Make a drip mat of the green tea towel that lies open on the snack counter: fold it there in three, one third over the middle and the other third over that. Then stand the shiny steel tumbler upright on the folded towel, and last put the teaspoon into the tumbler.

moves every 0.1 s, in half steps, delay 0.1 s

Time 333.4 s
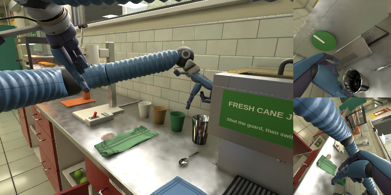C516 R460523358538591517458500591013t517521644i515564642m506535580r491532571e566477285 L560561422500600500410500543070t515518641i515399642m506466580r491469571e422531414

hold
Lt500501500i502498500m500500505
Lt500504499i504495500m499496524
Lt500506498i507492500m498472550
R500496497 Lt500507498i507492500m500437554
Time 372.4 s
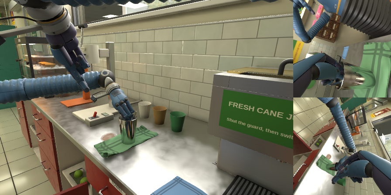C516 R460523359538591517458500591011t517524644i515564642m506534582r491532571e566477285 L481575422548588494470523592003t517472644i515443642m506465580r491469570e339543407

L493464493m499500502
Rm500500501 L490458492t499502499
L489452491
L485446489e492482500
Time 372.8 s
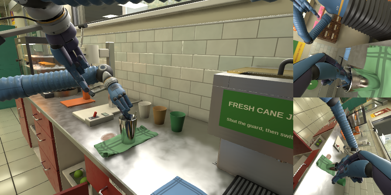C516 R460523359538591517458500591011t517524644i515564642m506535582r491532571e566477285 L480567421548588494470523592002t517471644i515443642m506465581r491469570e338541406

L481442488e483478496
L467436482
L456432473
L446430468
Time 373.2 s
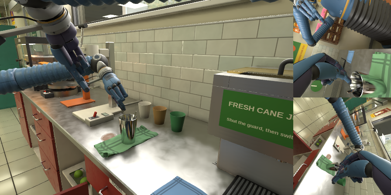C516 R461523359538591517458500591011t517524644i515564642m506535582r491532571e566477285 L473555418548588494469523592002t517471644i515443642m506465581r491469570e332535404

L445432466t498503499
L452442471
L466456477
L482474486
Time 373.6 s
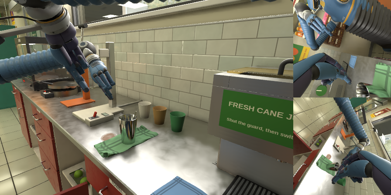C516 R460523358538591517458500591011t517524644i515564642m506535582r491532571e566477284 L463543412548588494470523593002t516471644i515443642m506465581r491469570e323529400

L495490494
hold
hold
hold
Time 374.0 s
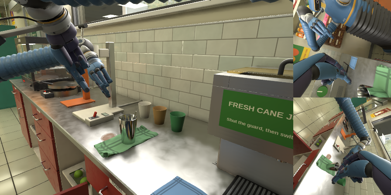C516 R460523359538591517458500591011t517524644i515564642m506535582r491532571e566478284 L462543412548588494470523592002t516471644i515443642m506465581r491469570e322529400

hold
hold
hold
Lt499503500
L500496497
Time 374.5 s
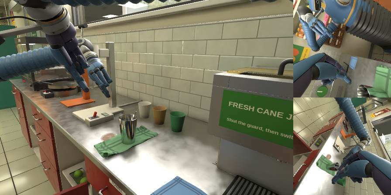C516 R460523359538591517458500591011t517524644i515564642m506535582r491532571e566477284 L462543411548588494470523592002t516471644i515443642m506465581r491469570e322529400

hold
hold
hold
hold
